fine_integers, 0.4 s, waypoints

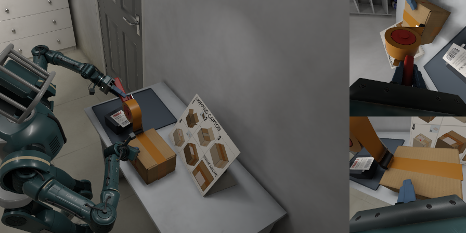R 462 5 140, 51 56 -66, 74 -67 0, 0. L 435 248 269, 75 -47 -47, -20 51 -84, 22. Base. Camera 368 -988 1327, 19 69 -70, 98 -22 5
46223,536,13974,-23702,-10489,-10828,0,43460,24767,26946,-7532,21211,-10658,2188,0,0,0

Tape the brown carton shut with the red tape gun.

46242,490,13212,-23809,-10448,-10608,0,42942,26319,25971,-7522,21367,-10365,18,-11,-14,-1
